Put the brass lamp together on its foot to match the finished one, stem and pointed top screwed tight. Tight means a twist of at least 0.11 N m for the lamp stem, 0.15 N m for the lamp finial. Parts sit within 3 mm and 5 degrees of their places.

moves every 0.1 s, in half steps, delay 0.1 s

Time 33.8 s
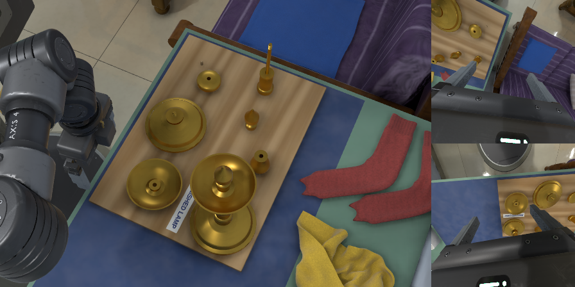C564 R446745369500600500529500596110e440668310 L514741470500600500529500596110e478664518

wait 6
R501502502501502498500 L501500498
R502508507503504497492e498492501 L502502494500500500495e500492494
R506516514506506495500e496488501 L501504488
R509522519510510495482e496488501 L503506482500500500489e501486482
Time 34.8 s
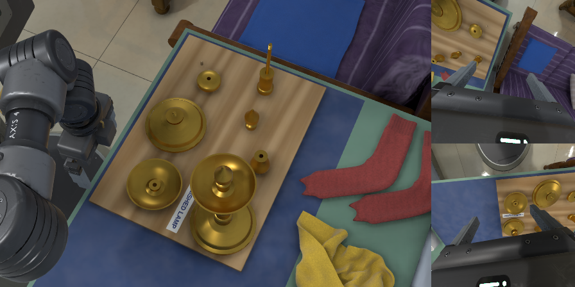C564 R446746370501600501531499595110e440668310 L515741469500600500529500596107e478664517

R513528529513514491500e501496504 L507508477e503482474
R517534534516518488487e507504506 L510508472500500500493e505478468
R520538539517520486500 L511510470
R522540538517520484489 L511512468500500500493
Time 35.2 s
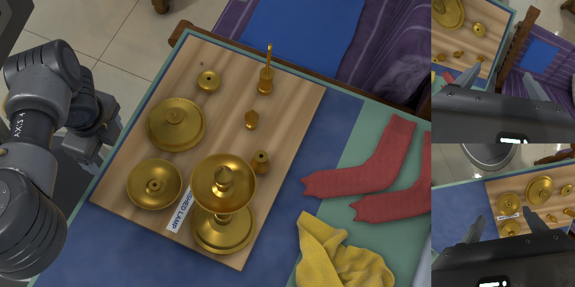C564 R449752376508599509540489591082e440667311 L516743465500600500529500596092e479661512

R522540540519520485500 L511514468
R520540539519522485490 L511514468500500500493
R519540541519522485500 L511514468
R520540539517522484489 L511514468498500499494
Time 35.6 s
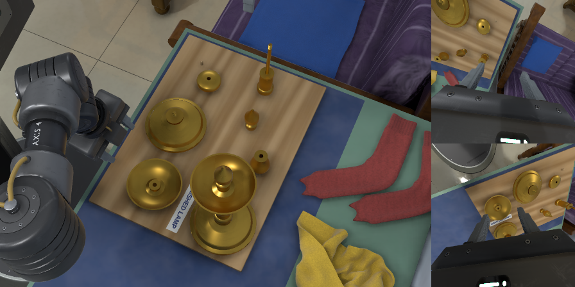C564 R454761385521596520552472581061e445677313 L519746458500600500529500596078e482662505

R520540539517520484500 L511516468
R518540539517520484489 L511516468500500500493
R520540537519520485500e518552524 L512516466
R520540537519522485490 L511518463501500498493
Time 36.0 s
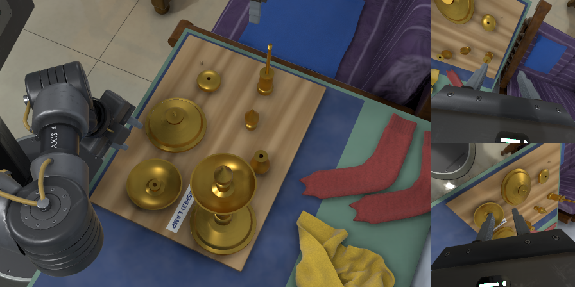C564 R458769393534590527559457569039e449688318 L521749451499600500529500596065e485664498

R521540535519522485500 L511516463
R520540537517520486489 L510516465500500500493
R520540537517520486500 L511514468
R521540535517520484491 L511514468500500500494
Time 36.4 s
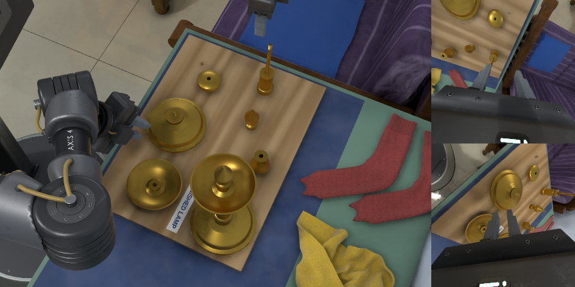C564 R461775399545584531562446556018e451697322 L523752445500600500529500596051e487665493

R521538535517520484500 L511514470
R522536533517520486492 L509514469498500499496
R517530528514518487500 L507512475e501504473
R512526522511514491500 L506510481
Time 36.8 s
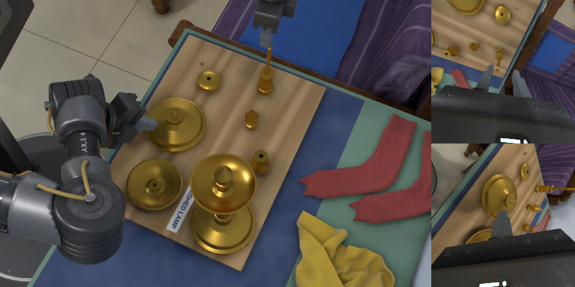C564 R466784406558574533563433539000e452713329 L525755439500600500529500596041e489668485

R508518517509510492500 L506504487
R504510509
R501506504
L500498500500500500503
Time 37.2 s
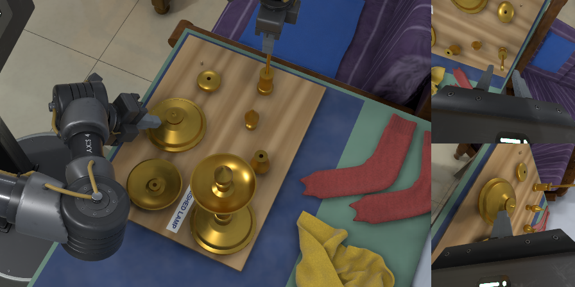C564 R467786409562571533563430534000e452718331 L526755437500600500529500596041e489668483

R500500500
hold
L500500500500500500497
hold
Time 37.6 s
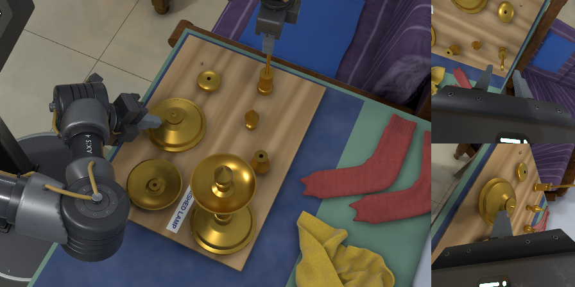C564 R467786409562571533563430534000e452718330 L526755437500600500529500596044e489668483

hold
L499506498501500498495
R499502502 L499514498501500498492
R499506502 L501526496
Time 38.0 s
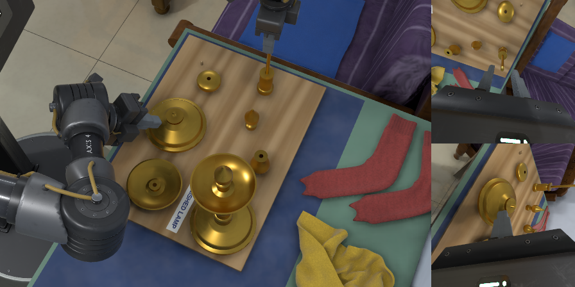C564 R467786409562571533563430534000e452718330 L526757437501600500529500596033e489669483

R497508503 L503534497502500501496
R498510501502502499500 L502538499
R499510504 L500540500500500500497
R499510502 L498540499
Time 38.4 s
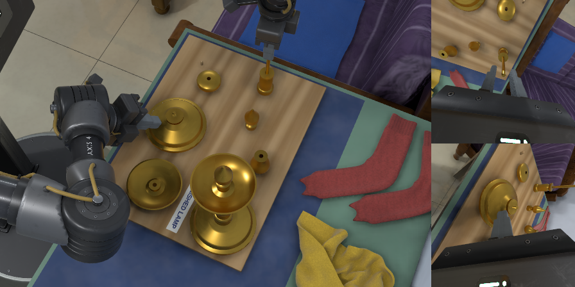C564 R467788409563571533563429533000e452720330 L526763436500600501529499596026e490672482

R499508502 L498540499
R498510499 L500538500
R498510499 L501534502
L500526500
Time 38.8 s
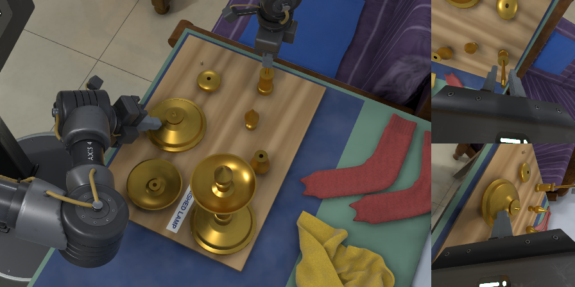C564 R467790409563570533562429533000e451723329 L526771436500600500529500596026e492678482

R499504502 L498518499500500500503
L498510499
hold
L500500500500500500496
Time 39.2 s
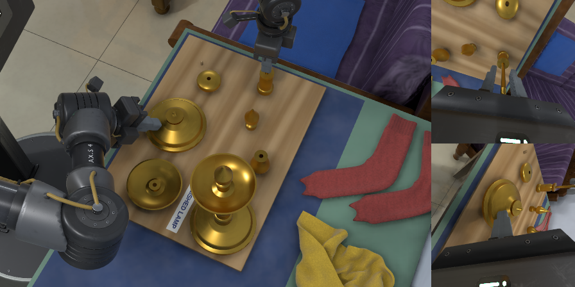C564 R467791410563570533562429533000e450724329 L526774436500600500529500596029e492680482

hold
hold
L498500499500500500506
L498500499500500500515
hold
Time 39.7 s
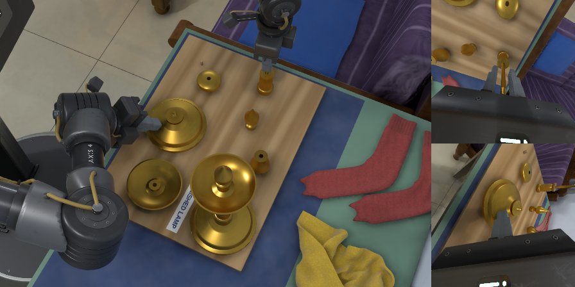C564 R467791410563570533562429533000e450724329 L526774436500600500529500596024e492680482

L500498500
L500498500500500500492
hold
hold
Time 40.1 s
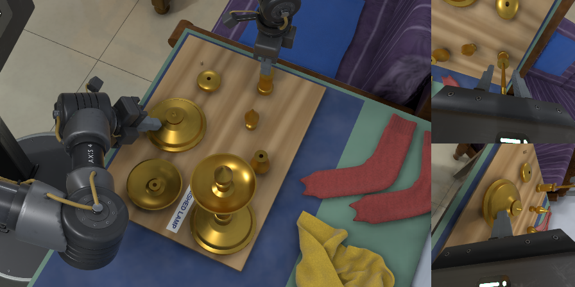C564 R467791410563570533562429533000e450724329 L526774436500600500529500596038e492680482

hold
L500500500500500500476
hold
L498500501
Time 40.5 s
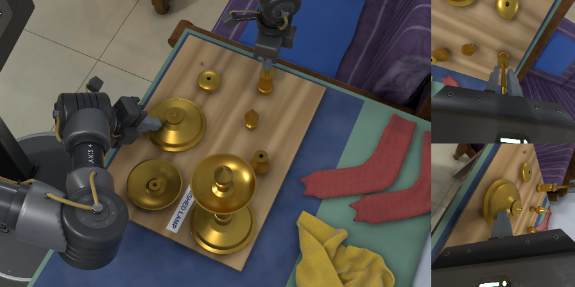C564 R467791410563570533562429533000e450724329 L526774436500600500529500596008e492680482

hold
hold
hold
hold
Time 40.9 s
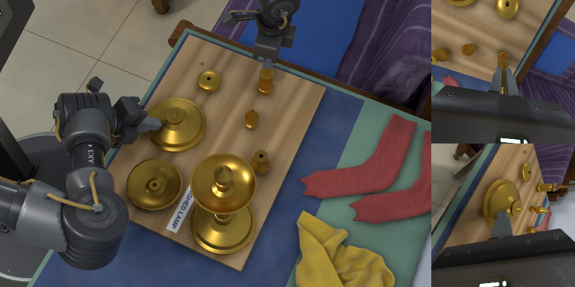C564 R467791410563570533562429533000e450724329 L526774436500600500529500596008e492680482

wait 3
R500502500
R500506500
R500510500
R498510499
R498510499
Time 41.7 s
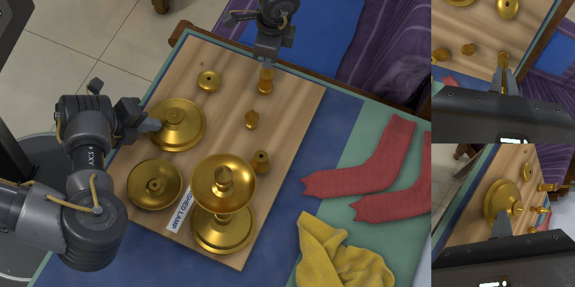C564 R467792410563570533563429533000e450726328 L526774436500600500529500596008e492680482

R498512499
R498514499
hold
R498512499
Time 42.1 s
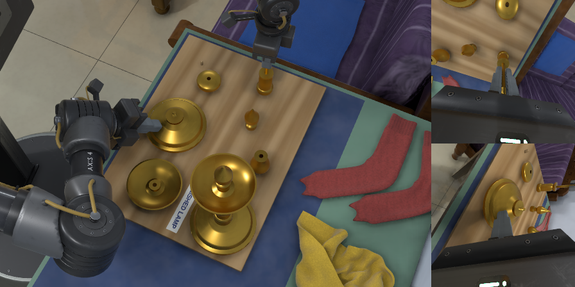C564 R467792410564569534561428532000e449727326 L526774436501600500529500596008e492680482

hold
R498510499
hold
hold
